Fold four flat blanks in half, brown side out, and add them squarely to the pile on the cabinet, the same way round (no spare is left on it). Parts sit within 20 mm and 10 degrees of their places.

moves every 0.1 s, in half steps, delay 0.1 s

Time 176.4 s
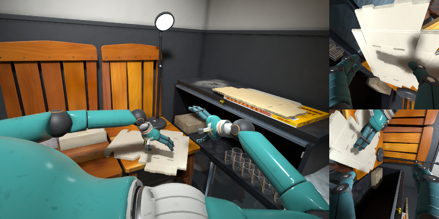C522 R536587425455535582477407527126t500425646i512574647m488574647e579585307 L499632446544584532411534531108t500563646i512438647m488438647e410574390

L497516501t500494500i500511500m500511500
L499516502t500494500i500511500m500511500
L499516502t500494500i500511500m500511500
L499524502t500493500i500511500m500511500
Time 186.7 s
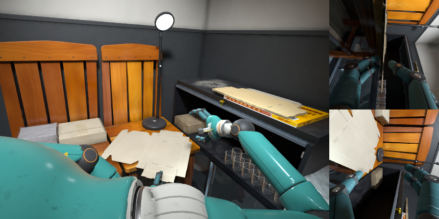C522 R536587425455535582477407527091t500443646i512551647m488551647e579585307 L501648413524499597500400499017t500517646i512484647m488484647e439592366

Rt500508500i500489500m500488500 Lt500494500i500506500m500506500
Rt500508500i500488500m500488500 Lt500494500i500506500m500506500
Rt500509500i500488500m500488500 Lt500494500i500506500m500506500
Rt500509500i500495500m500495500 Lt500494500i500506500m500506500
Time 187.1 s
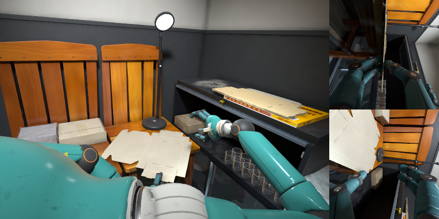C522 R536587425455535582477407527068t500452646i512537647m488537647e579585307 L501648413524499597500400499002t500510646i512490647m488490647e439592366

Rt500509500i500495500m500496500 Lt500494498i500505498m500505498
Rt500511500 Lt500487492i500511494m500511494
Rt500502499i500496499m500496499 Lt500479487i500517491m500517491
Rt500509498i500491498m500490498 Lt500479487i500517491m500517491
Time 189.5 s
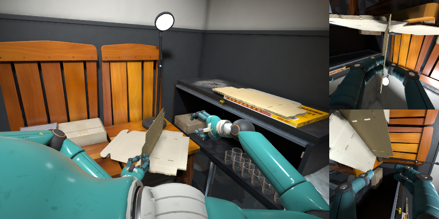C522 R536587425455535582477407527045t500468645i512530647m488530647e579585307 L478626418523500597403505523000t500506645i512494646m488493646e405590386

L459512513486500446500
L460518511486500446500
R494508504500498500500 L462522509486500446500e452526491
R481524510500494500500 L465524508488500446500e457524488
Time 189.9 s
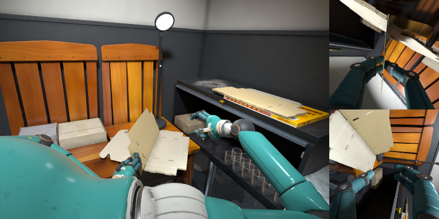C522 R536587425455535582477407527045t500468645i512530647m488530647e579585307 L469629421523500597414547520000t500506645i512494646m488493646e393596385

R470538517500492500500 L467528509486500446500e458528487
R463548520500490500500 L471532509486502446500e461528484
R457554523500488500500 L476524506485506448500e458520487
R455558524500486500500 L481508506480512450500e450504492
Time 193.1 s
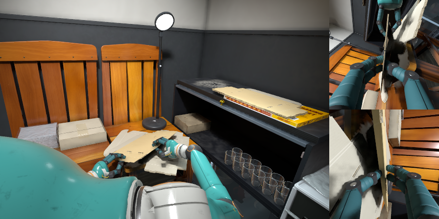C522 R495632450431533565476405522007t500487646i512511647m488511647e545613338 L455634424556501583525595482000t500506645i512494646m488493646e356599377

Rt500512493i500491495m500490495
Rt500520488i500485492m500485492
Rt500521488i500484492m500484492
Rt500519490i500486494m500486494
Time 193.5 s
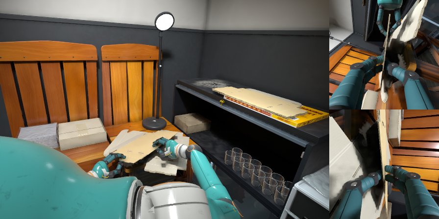C522 R494632450431532565476405522000t500492643i512507644m488507644e545613338 L455634424556501583525595482000t500506645i512494646m488493646e356599377

Rm500488495
L498500499500498500500t500489495i500508497m500510496
L497500497t500499500i500501500m500501500
L492500486t500501500i500499500m500499500
L481498472t500502499i500498499m500498499
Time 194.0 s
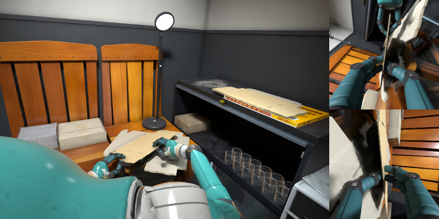C522 R494632450431532565476405522000t500492644i512507645m488507645e545613338 L455634424555501584525595482000t500507645i512493647m488492647e356599377

L471498457t500503499i500496499m500497499
L466498449t500508500i500492500m500492500e470496484
R499488497503502503500 L472494455503500503500t500517500i500484500m500484500
R498466493510506508500 L484492473504498512500t500517500i500483500m500484500
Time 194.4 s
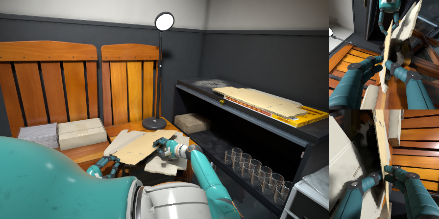C522 R495632450431532565476405522000t500492644i512506644m488507645e545613338 L449633415555501584525595482006t500512645i512489646m488488646e351599374

R498446489516510514500 L493492489508496520500i500488500
R497428486521512518500 L500490496511496528500t500505500
R497418484525516520500m500486493 L503490497512496532500e512488515
R501412481523518519500e513514466 L503488499512494532500e515488516
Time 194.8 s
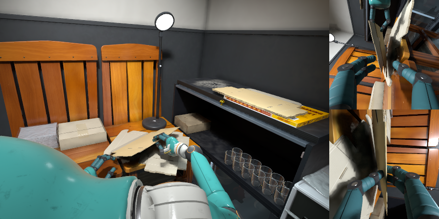C522 R494620448433518572487402513000t500493643i512507645m488508645e546616332 L447631411553504585512599488038t500528645i512474646m488473646e350598374

R503412482520518516500e522500474 L503488499512494532500e516490514
R501414485515520510500e521492484 L503488499510494529500e517492513
R500416489512520507500e491512490 L503488499511496528500e517492513
R503410491511522506500e448540498 L503490499510496529500
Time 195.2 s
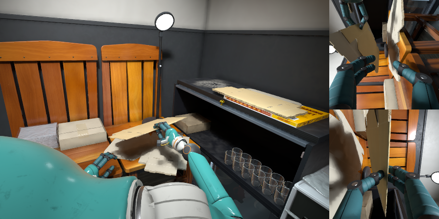C522 R495601445444500583498400499000t500493643i512508645m488508645e550617327 L448629411548509588488599496039t500528645i512473646m488472646e353595377

R507406492509524505500e424546508 L503490499510494529500
R512400492509528505500 L503488497510494529500
R514398490508530503500 L503488497512494532500
R515396488506532502500t500516491i500486493m500485493 L503490499512494532500
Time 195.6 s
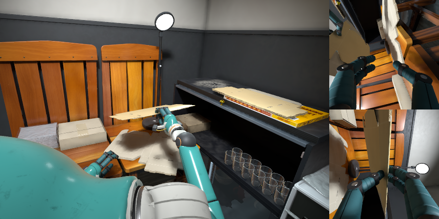C522 R497580443460492591502400492000t500493643i512508645m488508645e536625328 L448627411542512590466594503039t500528645i512473646m488472646e357594380

R512398490506532502500 L503490499512494532500e527494514
R512396490508532503500 L503490499512494532500e529490515
R517392489508532501500 L504488500512494532500e529492515
R527398491506536500500 L504490500512496532500e527492512
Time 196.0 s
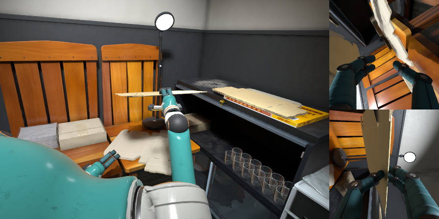C522 R500556440483487598501401487000t500493643i512508645m488508645e519624339 L449624411535513593443582510039t500528645i512473646m488472646e363593383

R542406496506542502500 L504490501509496533500e527490512
R560420505504548501500 L506488502509496533500e527488512
R579440512504552501500 L508490503509498533500e527488512
R594468516504552501500 L511490506507498533500e529484513
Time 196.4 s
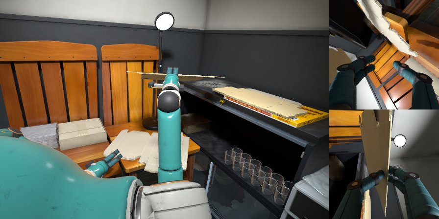C522 R511536440513484598497401484000t500493643i512508645m488508646e507614353 L449622411528514595424564513039t500528645i512473646m488472646e368590385

R603490517502552501500 L512490507505500534500
R604500519500550500500 L518490509500502534500
R604504524500548500500t500515492 L520492514494506532500
R606506524502548501500 L527494521488510526500
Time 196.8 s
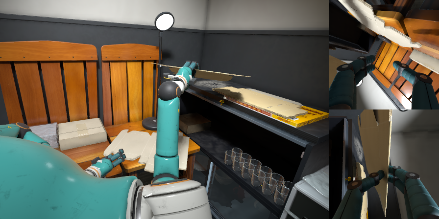C522 R533531443549483585493401485000t500493643i512508645m488508646e504607358 L452620412525518595410541516039t500528645i512473646m488472646e374586388

R604506524502548501500e514464525 L531498524480512518500
R605504522500548500500e524454528 L531500524476512512500
R608504521499548502500e529446530 L532500523476514508500
R605506522499548502500e536434530 L530502522475514505500
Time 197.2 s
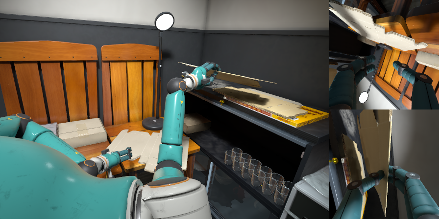C522 R557532448577483562489401488000t500493643i512508645m488508646e507599363 L459620417528534590406529519039t500528645i512473646m488472646e375579391

R602508523500546500500 L530504524475512505500
R585506517500538500500 L525500520480512503500
R563506513499528502500 L519500513484510503500
R533502508500514500500 L510498508491504501500
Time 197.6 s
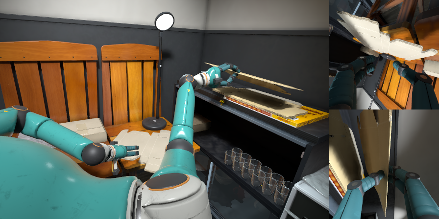C522 R579534451593484532486401492000t500493643i512508645m488508646e515583370 L465621422535550579407529523039t500528645i512473646m488472646e375572392

R512500502
Rt500514493i500485493m500484492 L500500500
Le502492501
hold
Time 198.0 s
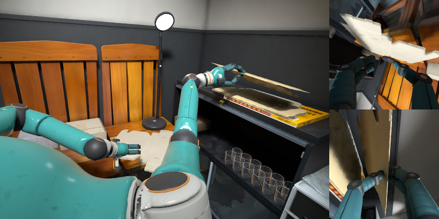C522 R583534452595484526486401492000t500493643i512508645m488508646e517578371 L467621423536553577407530523039t500528645i512473646m488472646e375571393

hold
R500518500497500501500 L514504509493504502500
R500536500496498505500 L530508522486508503500
R502552501497498508500 L543510533482510504500
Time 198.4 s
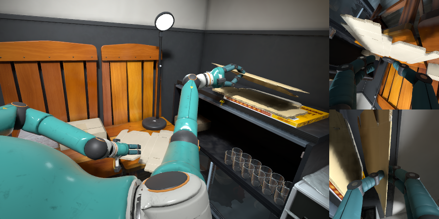C522 R583535452595485527486401493000t500493643i512508646m488508645e517578371 L468621424537555575408530524039t500528645i512473646m488472646e375569393

R502560501497498508500 L551512540477512504500
R503564499495498507500 L559514543476512506500
R504560500495498507500 L559516543476512506500
R504556501495498507500 L557514542475514505500
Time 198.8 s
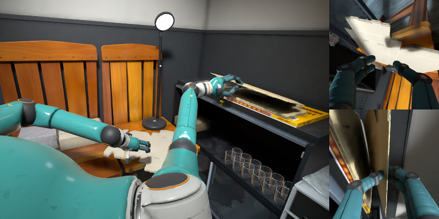C522 R584548452595491529492400496000t500493643i512507646m488508645e516585369 L479624432540567562408530526039t500528645i512473646m488472646e383566394

R502550501495498507500 L555512542475514504500
R502542501497500509500 L556510540477512504500
R502534501497500509500 L556510540477512504500
R502524501497500509500 L547510534482510504500
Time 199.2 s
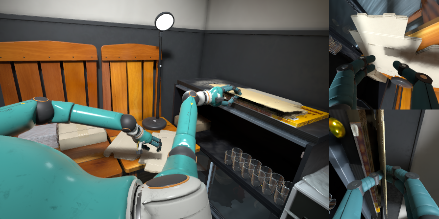C522 R585560452595498530498400499000t500492644i512507645m488507645e516590367 L492628441542579544410532529039t500528645i512473646m488472646e397564394

R502518501495500507500 L533510525486508503500
L516504514
L502502505
L499500502500500500500
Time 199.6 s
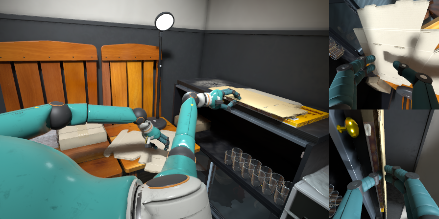C522 R585564452595503530502400502000t500492644i512507645m488507645e515590367 L500629446543584533411534531039t500528645i512473646m488472646e410567391

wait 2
Rt500512494i500489494m500490495
Rt500504498i500496498m500496498
Rt500499500i500501500m500501500
Rt500498500i500502500m500502500
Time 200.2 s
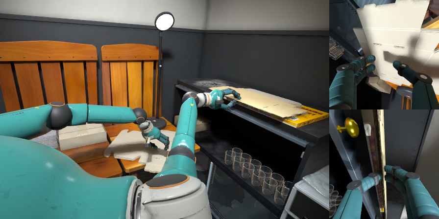C522 R585564452595503530502400502000t500491644i512507645m488507645e515590367 L499629446543584533411534531039t500528645i512473646m488472646e410567391

Rt500497500i500503500m500503500
Rt500496500i500504500m500504500
Rt500487501i500513501m500513501
Rt500484501i500517501m500517501
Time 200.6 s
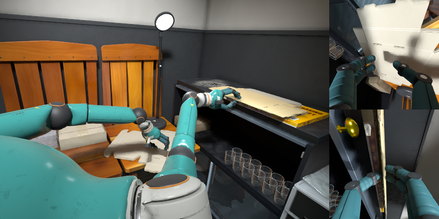C522 R585564452595503530502400502008t500487644i512511645m488511645e515590367 L499629446543584533411534531039t500528645i512473646m488472646e410567391

Rm500514501
hold
Rt500497500m500504500
Ri500502500
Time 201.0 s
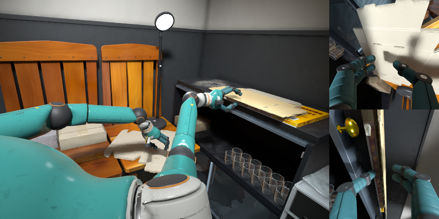C522 R585564452595503530502400502038t500472645i512527646m488527646e515590367 L499629446543584533411534531039t500528645i512473646m488472646e410567391

R496500499502500501500 L500504500
R477500487507500505500 L499526504
R456498475514500509500 L500550506500502500500
R455496473532500518500 L500552506
R465492474552500528500 L499544504e511520493
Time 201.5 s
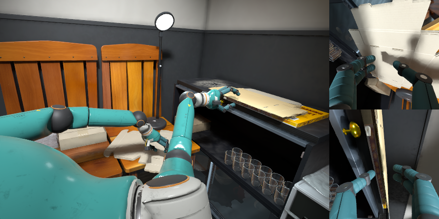C522 R580563450595505530506400497040t500471645i512528646m488528646e512594366 L499635447543584532411533531039t500528645i512473646m488472646e412571390

R484494481566502535500 L500530500
R500496489575502540500 L500518496
R509494493578500544500 L501508492
R509494493578500544500 L502504488
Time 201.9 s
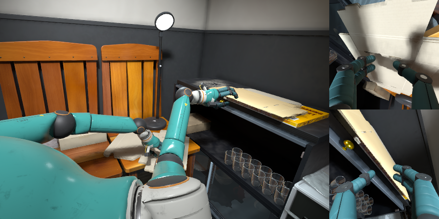C522 R575562446593514535530418452040t500471645i512528646m488528646e506596365 L499642447543584532411534532039t500528645i512473646m488472646e413574389

R507496492580500544500 L501502485
R507496492575500540500 L500500487
R507498494546502526500 L501498485
L502500484
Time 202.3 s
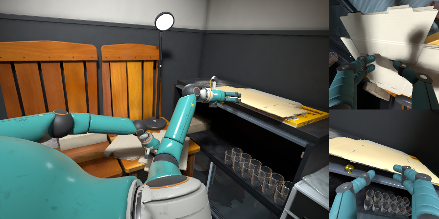C522 R577561444587520546550472418040t500471645i512528646m488528646e502597365 L500642444543584532411534532039t500528645i512473646m488472646e412574389

L502500484
L501500485
L501500492
hold
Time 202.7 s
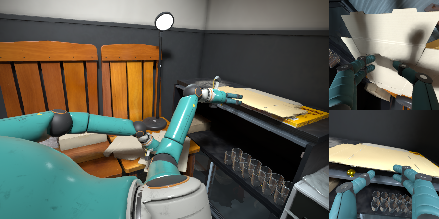C522 R578561444586521546550479416040t500471645i512528646m488528646e501596365 L500642441543584532411534532039t500528645i512473646m488472646e410573390

hold
R516502508 L497500501500504500500
R530504516 L498502499500506500500t500501501
R534502517 L499502485
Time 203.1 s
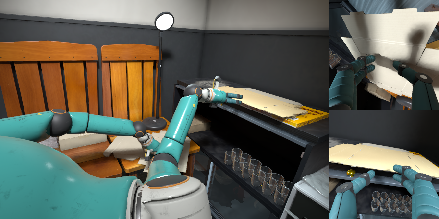C522 R579561445586521546550479416040t500471645i512528646m488528646e502596365 L500642441544584532412533533039t500528645i512473646m488472646e410573390

R530500516 L502502467
R525498513 L502502460
R521498512 L502502465e492490504
R516498508 L503502480
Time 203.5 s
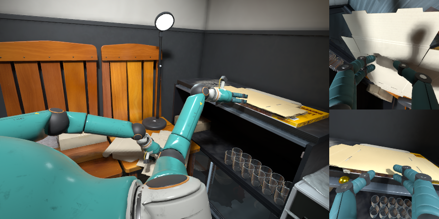C522 R586562448586521546550479416040t500471645i512528646m488528646e507593367 L500642435544584531412533534039t500529646i512473646m488472646e407573391

R509500505 Lt500500499
R494500500 L501502498
R480496490
R463494480
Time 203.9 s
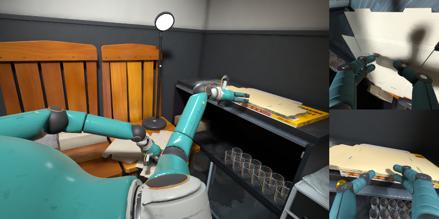C522 R587561449586521546550479416040t500471645i512528646m488528646e508591367 L500643432544584531412533534039t500529645i512473646m488472646e407572391

R456490475
R470492484 Lt500501501
R489498496500500500500
R500502500
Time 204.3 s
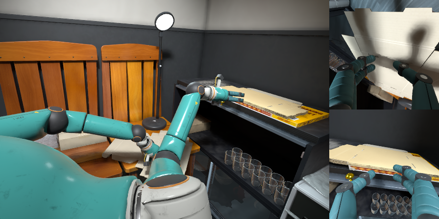C522 R579559445586521546550479416040t500471645i512528646m488528646e503594366 L500643432544584531412533534039t500529645i512473646m488472646e407572391

hold
R500500500500498500500 L500500500
R492506497498486499500 L500488500
R483512494497472497500 L498474499502502501500
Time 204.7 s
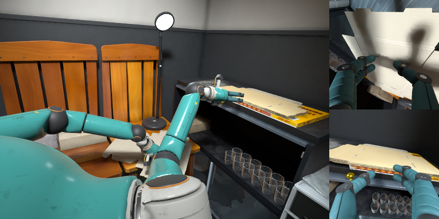C522 R579560445586521547551479416040t500471645i512528646m488528646e503595366 L500643432544584531412533534039t500529646i512473646m488472646e407572391

R479516488495460496500 L494476487512506509500
R473520486493450495500 L489486472525510520500
R471520485494446493500 L486492457536516530500
R469520486494446493500 L483492447544520538500
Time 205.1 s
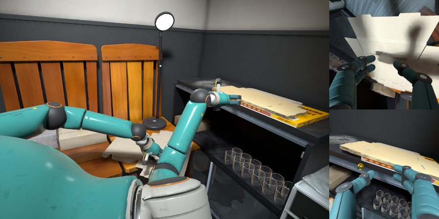C522 R574563443569521569572475435040t500471645i512528646m488528646e503604360 L499638429539584537412523541040t500529646i512473646m488472646e406567392

R468520488494446493500 L482492446547520539500
R468520488494444493500 L479490447547520539500e545468489
R471520487493446491500 L480492446546520538500e553470483
R471520487492446486500 L480494446547520539500e560480477
